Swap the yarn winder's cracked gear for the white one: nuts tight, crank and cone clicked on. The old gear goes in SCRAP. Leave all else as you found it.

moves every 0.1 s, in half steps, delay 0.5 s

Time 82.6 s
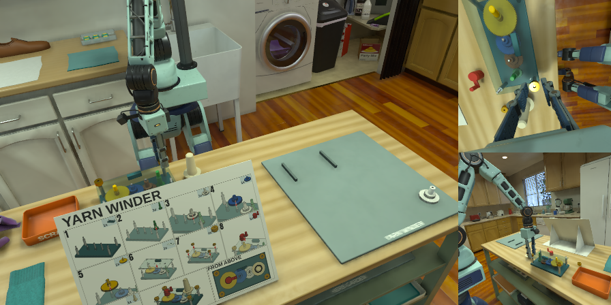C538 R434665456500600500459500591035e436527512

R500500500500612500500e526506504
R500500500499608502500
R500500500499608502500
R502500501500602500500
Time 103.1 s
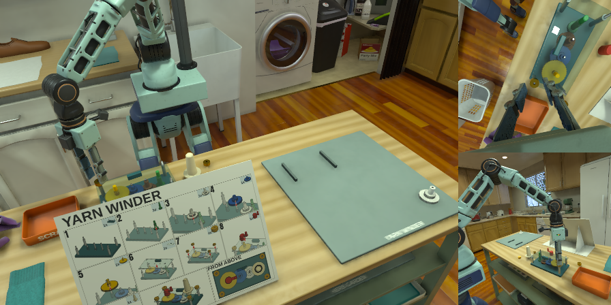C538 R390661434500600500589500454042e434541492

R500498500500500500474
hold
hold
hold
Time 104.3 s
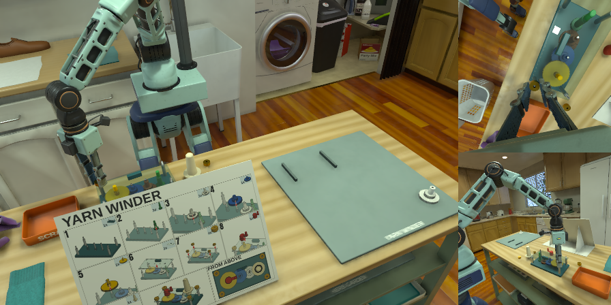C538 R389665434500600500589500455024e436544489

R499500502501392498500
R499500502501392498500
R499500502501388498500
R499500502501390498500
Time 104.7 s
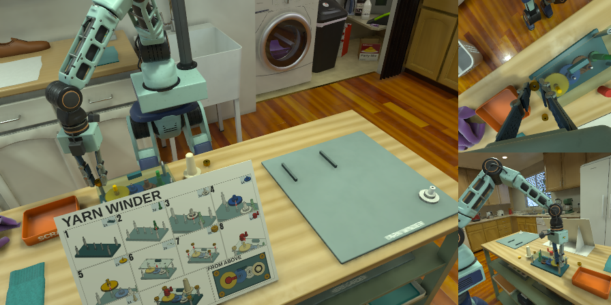C538 R389665434499600500598501519023e431541490

R499500502501388498500
R500500500500388500500
R500500500500392500500
R498500499500390500500
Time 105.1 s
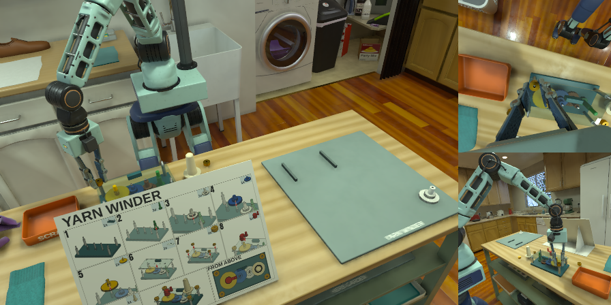C538 R389665434499600500553501585023e424539493

R498500499500388500500
R500500500500390500500
R500500500502390501500e462500509
R500502500502390501500
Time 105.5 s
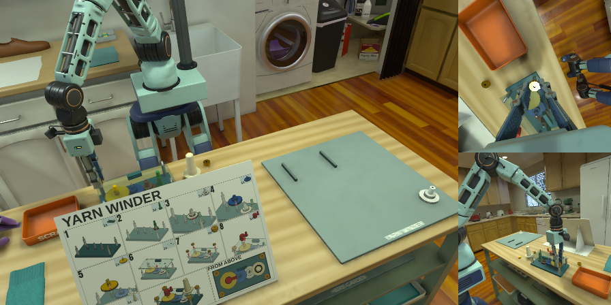C538 R389665434500600499472500596023e417537495

R500502500501390498500
R500502500500390500500
R500502500500392500500
R502502499500388500500
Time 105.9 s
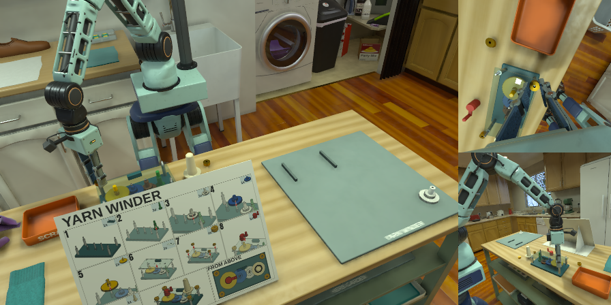C538 R389664434500600499410500543023e410536497

R502502499500390500500
R502502499500390500500
R502502501501390498500
R502502501501392498500
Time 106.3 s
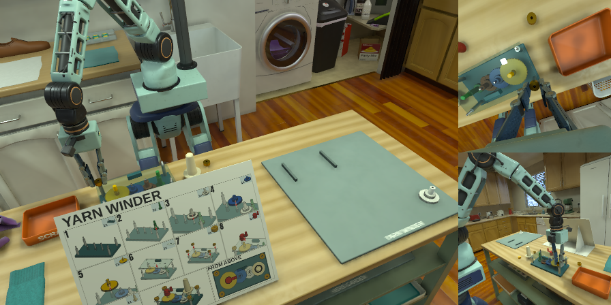C538 R389664434500600500407500462023e402537499

R502502501500390500500
R502502501500390500500
R502502501501390498500
R501502502502390499500
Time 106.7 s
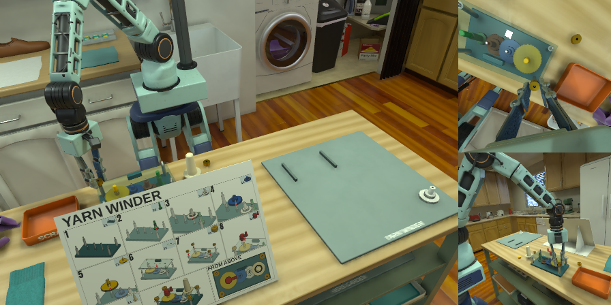C538 R389664434500600500466500406023e395538501

R501502502502390501500
R501502502500390500500
R501502502501396498500e458522508
R501502502501438498500
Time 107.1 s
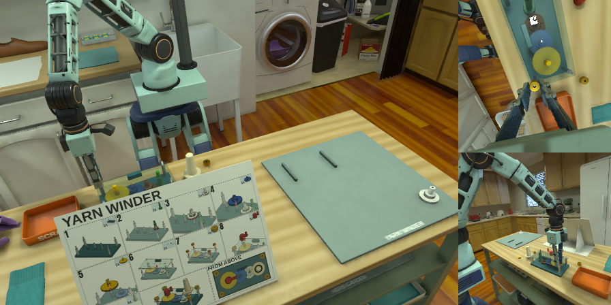C538 R389664434499600500547500412023e388539503

hold
hold
R499502502501500498500
hold
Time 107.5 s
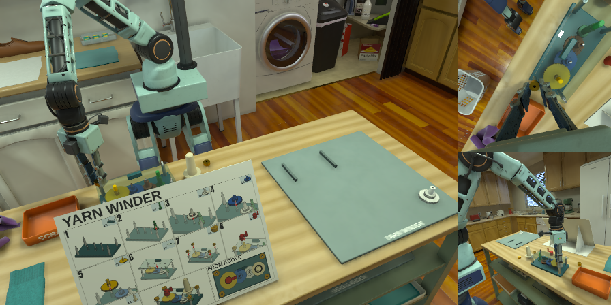C538 R389664434499600500597501475023e381542505

hold
R501502502502502501514
R501502502502502501512
R500502500
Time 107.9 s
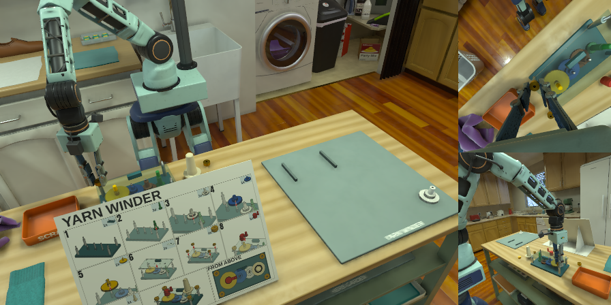C538 R389664434499600500600501494023e377544506

hold
R499500498498508499500
R501500498498546499500
R502498501500588500500
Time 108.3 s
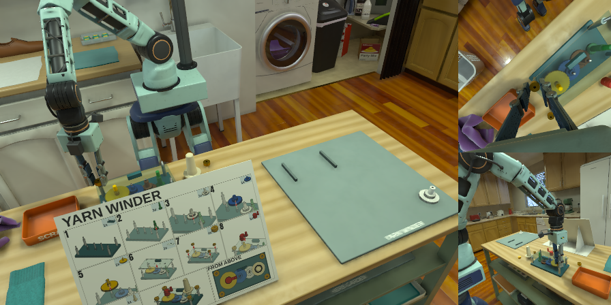C538 R390665434499600500600501494031e378544505

R502498501500606500500
R500500500500610500500
R500500500500608500500
R501500498500610500500
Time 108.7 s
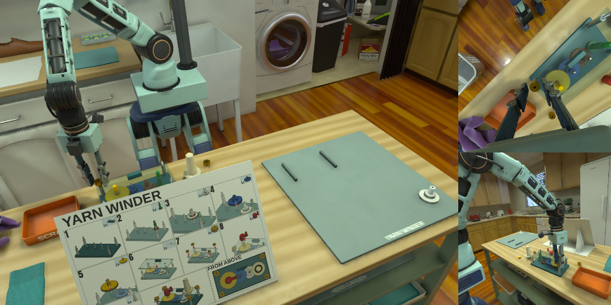C538 R389665434499600500599500486036e378544505

R500500500500612500500
R498500499500608500500
R500498500500610500500
R500500500500608500500
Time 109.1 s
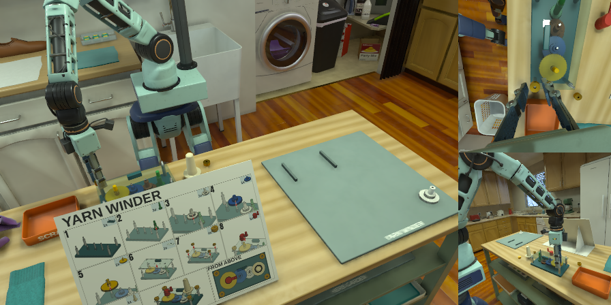C538 R390665434500600500560500420036e385541504

R500500500500608500500
R500500500500610500500
R500500500502610501500e525498493
R499500502502610501500
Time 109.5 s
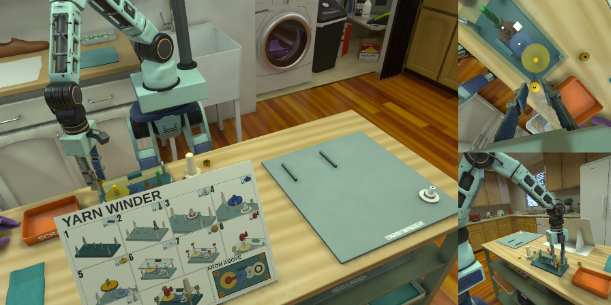C538 R390665434500600500480500402036e393538502

R498500499500608500500
R501500498500610500500
R500500500500612500500
R500500500500608500500
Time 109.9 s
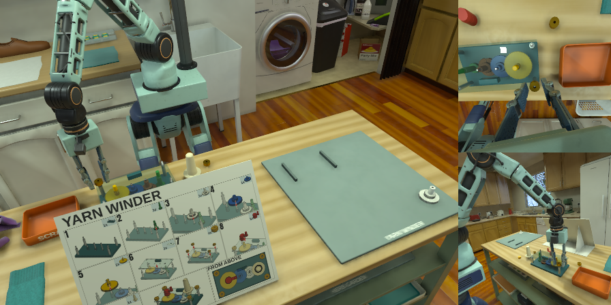C538 R390665434500600500414500449036e400537500

R500500500500608500500
R500500500500608500500
R500500500499608502500
R502500501500610500500
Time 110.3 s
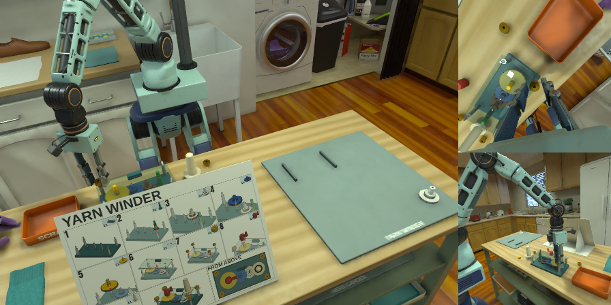C538 R389665434501600500405500530036e406537498

R502502501500610500500
R500502500502610501500
R500500500500610500500
R500500500500610500500
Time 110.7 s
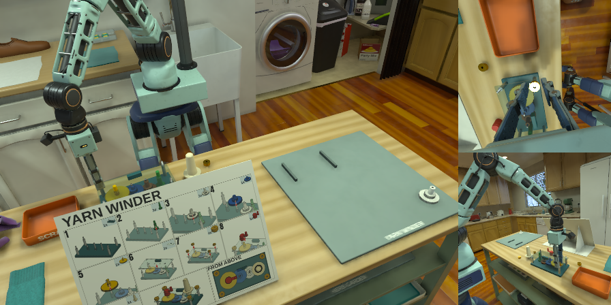C538 R389665434500600500458501591036e413537496

R499500502500610500500
R500500500500608500500
R500500500500608500500e530510490
R500502500502608501500
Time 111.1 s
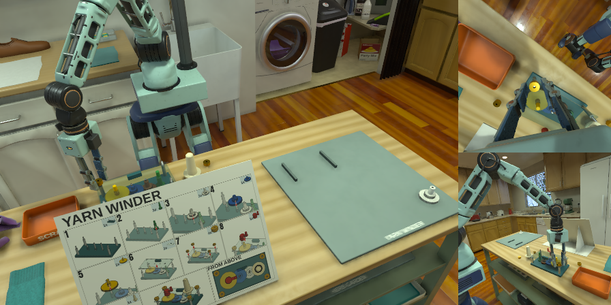C538 R389665434500600500539500592036e420538494

R500502500502608501500
R501500498499604502500
R500498500499564502500
R500500500500522500500
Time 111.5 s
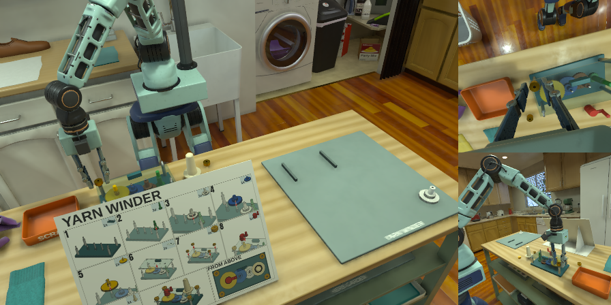C538 R389665434500600500595500532036e428540492

hold
hold
R500500500500500500481
hold
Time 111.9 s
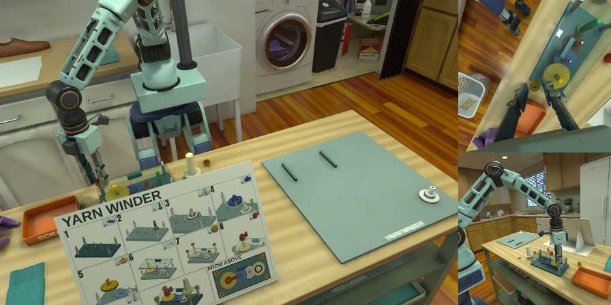C538 R389665434499600500591500457036e435543489

hold
hold
hold
hold
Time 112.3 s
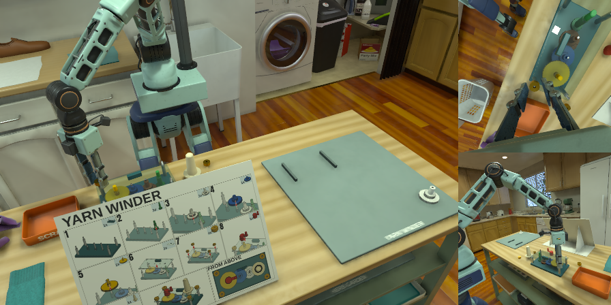C538 R389665434500600500589500454035e436544489

R500500500500492500490
R500500500500452500500
R500500500500412500500
R499500502500392500500
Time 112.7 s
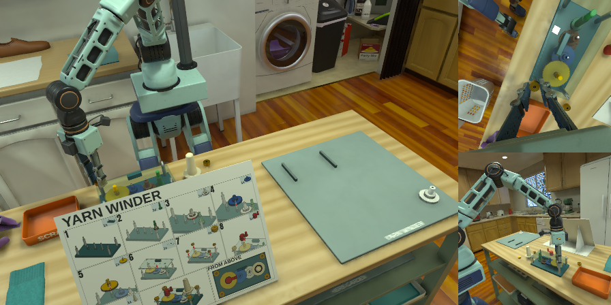C538 R389665434500600500589500454024e436544489

R499500502500390500500
R500500500500392500500
R500498500500392500500
R500498500500388500500
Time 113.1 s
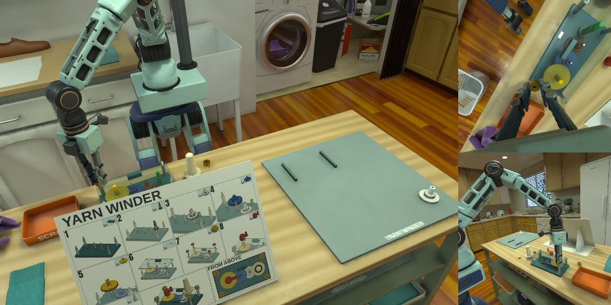C538 R389665434500600500597500477023e435543489

R499498502500390500500e459488512
R499498502500390500500
R499500502501390498500
R499500502501392498500
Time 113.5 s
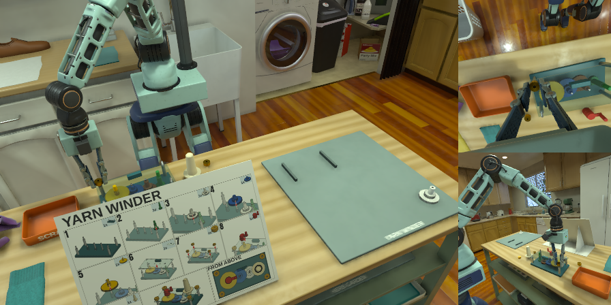C538 R389665434499600500583501556023e428540492

R499500502500390500500
R500500500500390500500
R500500500500390500500
R500500500500390500500
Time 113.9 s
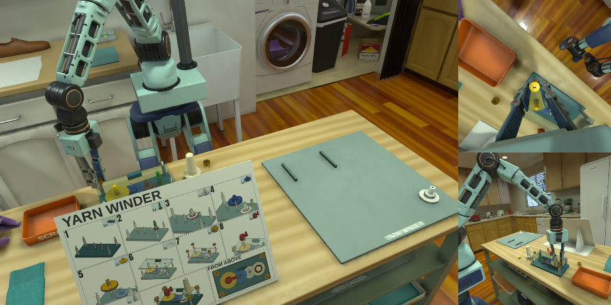C538 R389665434499600499513501599023e420538494

R500500500502388501500
R500500500502390501500
R500500500500390500500
R500500500500390500500
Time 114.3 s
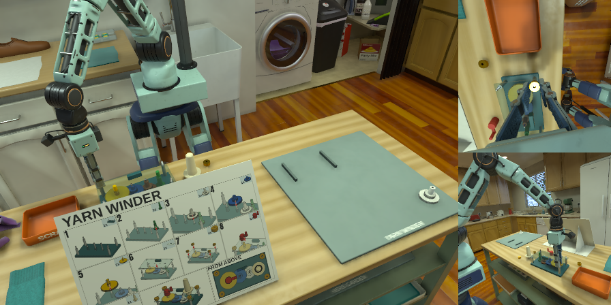C538 R389665434500600499436501576023e413537496

R500500500500392500500
R500500500500388500500
R500500500500388500500
R501500498501392498500
